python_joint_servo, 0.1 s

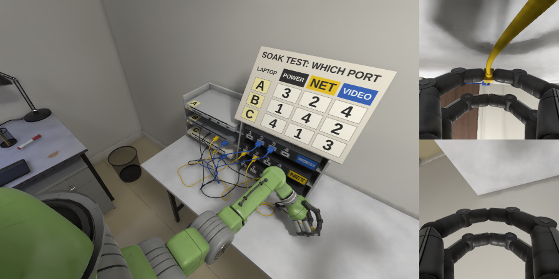R joints 25 -20 91 71 42 -131 -36, 509 -429 1101, 50 -35 -79, 57 82 0, 0, tips 18 -6 131, 18 5 131, -18 5 131, -18 -5 131. L joints -23 22 29 39 80 -96 -143, 529 -200 841, -14 -78 -62, 98 -18 0, 7, tips 19 11 130, 18 -12 130, -18 -6 130, -18 6 130. Torso joints 679. Base. Head 25 41. Camera 110 34 1533, 68 32 -66, 42 -91 0
right.servo_j([0.444, -0.349, 1.584, 1.233, 0.728, -2.280, -0.635])
right.gripper.move(0.000)
right.move_thumb(0.018, -0.006, 0.131)
right.move_index(0.018, 0.005, 0.131)
right.move_middle(-0.018, 0.005, 0.131)
right.move_ring(-0.018, -0.005, 0.131)
left.servo_j([-0.396, 0.385, 0.509, 0.683, 1.405, -1.682, -2.490])
left.gripper.move(0.007)
left.move_thumb(0.019, 0.011, 0.130)
left.move_index(0.018, -0.012, 0.130)
left.move_middle(-0.018, -0.006, 0.130)
left.move_ring(-0.018, 0.006, 0.130)
torso.move(0.679)
base.move(0.000, 0.000, 0.000)
head.move(0.434, 0.721)

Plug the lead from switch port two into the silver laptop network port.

right.servo_j([0.445, -0.351, 1.585, 1.235, 0.728, -2.281, -0.634])
right.move_thumb(0.018, 0.005, 0.123)
right.move_index(0.018, -0.012, 0.119)
right.move_middle(-0.018, -0.012, 0.119)
right.move_ring(-0.018, 0.012, 0.118)
left.servo_j([-0.398, 0.356, 0.534, 0.706, 1.408, -1.696, -2.470])
left.gripper.move(0.000)
left.move_thumb(0.019, 0.005, 0.127)
left.move_index(0.018, -0.002, 0.124)
left.move_middle(-0.018, 0.002, 0.124)
left.move_ring(-0.018, -0.003, 0.125)
head.move(0.433, 0.722)
